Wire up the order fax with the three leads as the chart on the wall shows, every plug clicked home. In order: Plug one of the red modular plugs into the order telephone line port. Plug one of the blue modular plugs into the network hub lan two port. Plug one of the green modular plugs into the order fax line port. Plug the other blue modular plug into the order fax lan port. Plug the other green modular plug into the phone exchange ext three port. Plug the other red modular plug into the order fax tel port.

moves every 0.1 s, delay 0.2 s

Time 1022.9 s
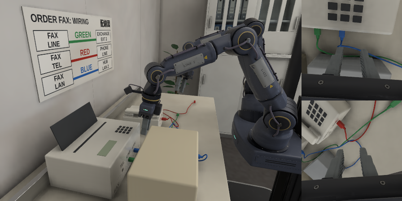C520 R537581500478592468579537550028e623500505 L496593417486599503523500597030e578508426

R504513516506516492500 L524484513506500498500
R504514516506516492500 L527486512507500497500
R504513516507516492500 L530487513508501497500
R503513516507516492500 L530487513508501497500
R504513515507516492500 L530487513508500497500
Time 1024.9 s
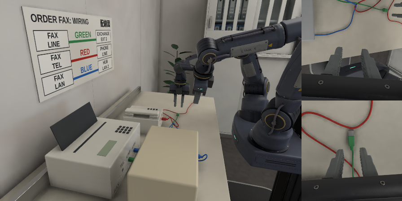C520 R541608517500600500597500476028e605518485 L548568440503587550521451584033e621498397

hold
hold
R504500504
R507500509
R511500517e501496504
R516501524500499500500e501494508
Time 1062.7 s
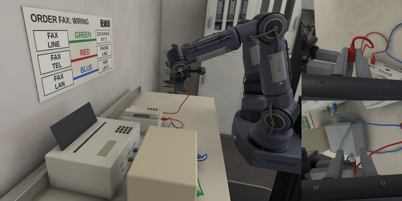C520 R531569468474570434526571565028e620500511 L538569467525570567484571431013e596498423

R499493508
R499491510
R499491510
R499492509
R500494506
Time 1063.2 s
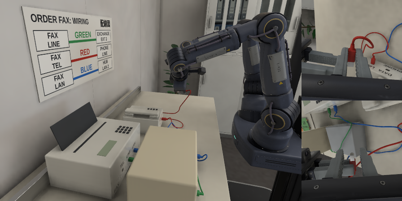C520 R530566473474570434526571565028e620500513 L538569467525570567484571431013e596498423

R500495504
R501497502
hold
R501499501
hold
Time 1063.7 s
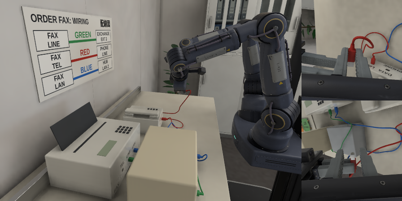C520 R529564474474570434526571565028e620499514 L538569467525570567484571431013e596498423

hold
L499499497499500501500
L497500493498499502500
L492501485495499504500
L488501478492499505500
L483502471490498506500
L482502467489498506500
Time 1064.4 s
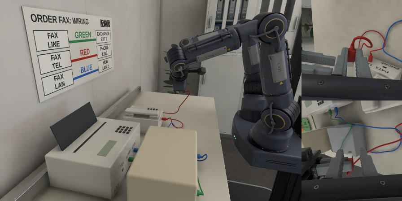C520 R529564474474570434526571565028e620499514 L535569463522574564482567428013e596498422

L482502466488498507500
L480502466488498507500
L478504469488499506500
L476507471489499505500
L474509473489499504500e480509514
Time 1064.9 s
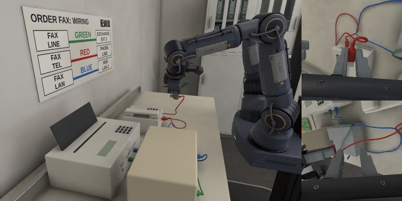C520 R529564474474570434526571565028e620499514 L525570446511587548478550416013e594499423

L474510474489499503500
L474509474489500503500
L474508474490500503500
L473508474490500503500
L473508474489499503500
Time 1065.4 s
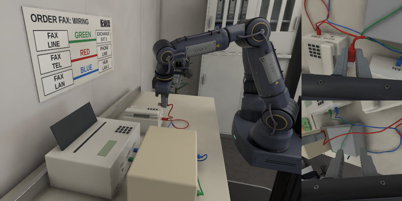C520 R529564474474570434526571565028e620499514 L511575432506595531476531408013e583505428

L473509473489499503500
L474509474489499503500
L475509472490500503500
L477508473491500503500
L483507473494500502500
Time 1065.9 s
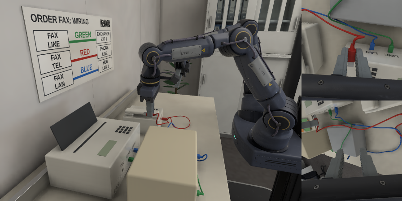C520 R529564474474570434526571565028e620499514 L497580418501599512477512404013e571514430

L489506474496499502500
L494505475
L495505476498500501500
L494506475
L493506474498500500500
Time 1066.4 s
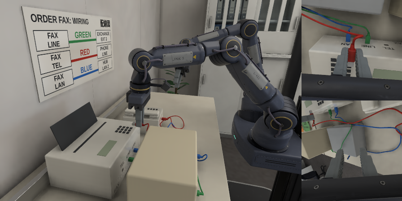C520 R529564474474570434526571565028e620499514 L490584404499600504477504403013e565520426

L493505473
L493504473498500501500
L496505477
L498505482
L500506484
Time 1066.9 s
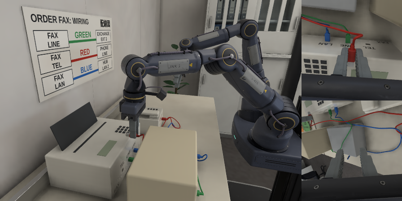C520 R529564474474570434526571565028e620499514 L486587391498600502477501403013e560527419

L501506486
L501505488
L501504489
L501502493
L502501496
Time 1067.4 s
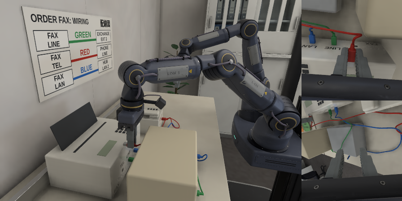C520 R529564474474570434526571565028e620499514 L485590383498600501477501403013e558530415

L501499499
hold
hold
hold
L501500501
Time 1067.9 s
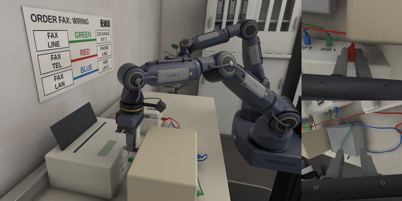C520 R529564474474570434526571565028e620499514 L485591381498600501477501403013e558530414

L501502501
L501506501
L502508501
L502510502
L501511502
L501512501
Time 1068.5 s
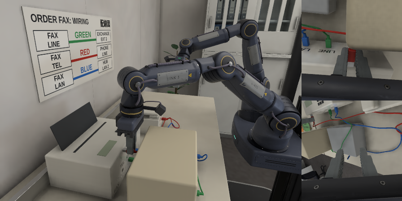C520 R529564474474570434526571565028e620499514 L485595381498600501477501403013e557531415

L501513500
L501513500
L501513501
L501513501
L501513501
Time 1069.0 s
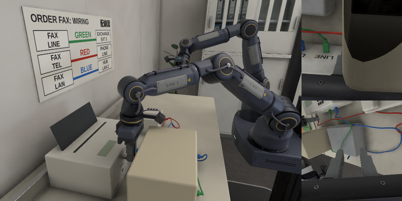C520 R529564474474570434526571565028e620499514 L485602381498600501477501403013e556532415

L501513501
L501513501
L501512501
L501512500
L501511500
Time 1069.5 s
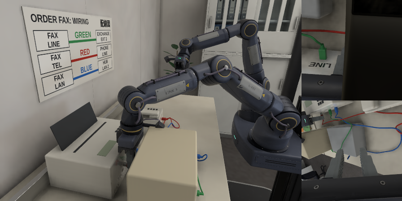C520 R529564474474570434526571565028e620499514 L485609382498600501477501403013e555534416

L501510500
L501507500
L501504500
L501501500
hold
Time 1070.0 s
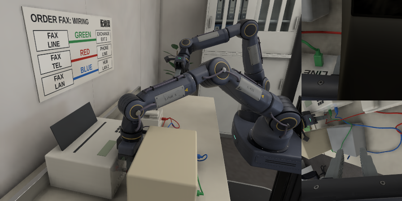C520 R529564474474570434526571565028e620499514 L485614381498600501477501403013e554536415

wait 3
L501497500
hold
L500497500
L499498501
L498498501
L499499502
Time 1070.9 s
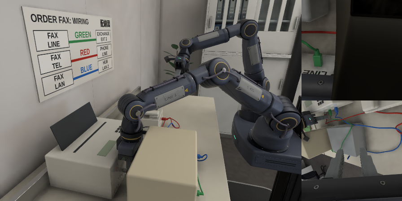C520 R529564474474570434526571565028e620499514 L484614381498600501477501403013e554536415

L499499501
L499499501
L498499501
L498499501
L498499501
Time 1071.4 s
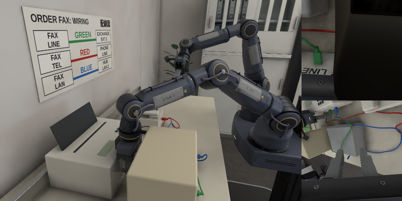C520 R529564474474570434526571565028e620499514 L483614381498600501477501403013e553538415

L498499501
hold
L498499501
hold
hold
